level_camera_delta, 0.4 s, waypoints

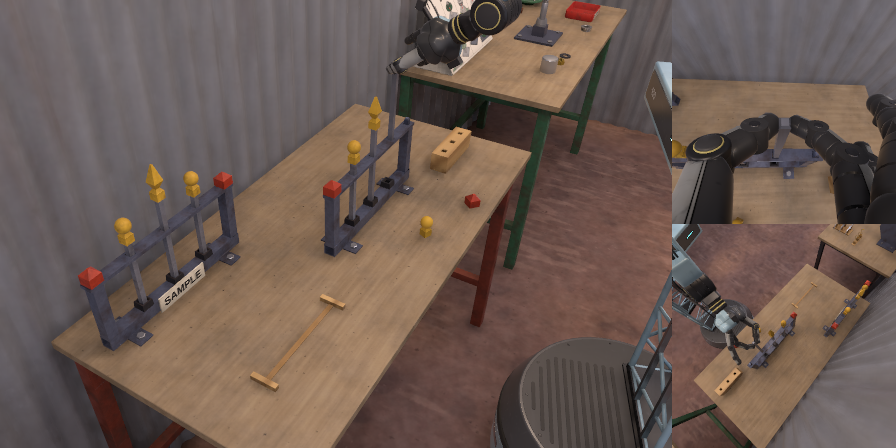R 148 585 1365, -63 62 47, 56 -4 83, 5, tips 0 -16 176, 30 94 176, 0 13 178, -30 94 177. Base. Camera 964, 0 61 79, 100 0 0

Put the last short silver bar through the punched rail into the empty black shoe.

R499607499500500500495t500518492i500500500m500472485r500501500 B500500500
